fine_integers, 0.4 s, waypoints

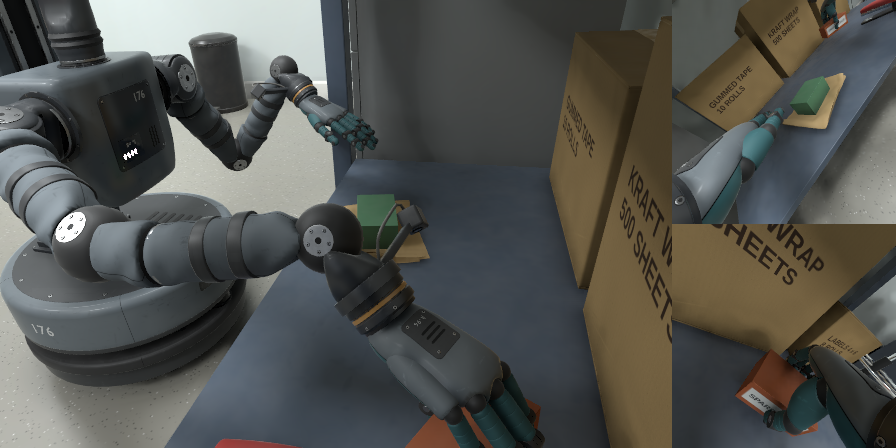R 692 -336 301, 21 -10 -97, 89 -40 23, 66, tips 18 8 125, 21 90 126, 4 88 125, -13 87 122, -28 88 109. L 369 275 305, 19 -9 -98, -89 40 -21, 30, tips 55 -104 74, 27 -144 97, 4 -154 102, -18 -145 97, -40 -122 85. Camera 674 -609 681, -29 81 -51, 95 29 -7
69243,-33622,30098,24691,15964,1842,6552,1790,822,12453,2066,8982,12607,427,8765,12504,-1274,8737,12199,-2757,8834,10940,36899,27490,30456,-16421,25317,-2660,2997,5512,-10379,7407,2669,-14371,9689,399,-15380,10178,-1756,-14496,9747,-3973,-12239,8535

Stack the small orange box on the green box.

66484,-28259,34812,24088,16985,1936,5078,1289,3521,12053,2084,8282,12656,380,7977,12401,-1209,8367,12184,-2671,8768,10951,36921,27472,30457,-16419,25314,-2662,3001,5599,-10368,7403,2665,-14376,9687,393,-15373,10186,-1801,-14482,9703,-3978,-12275,8480
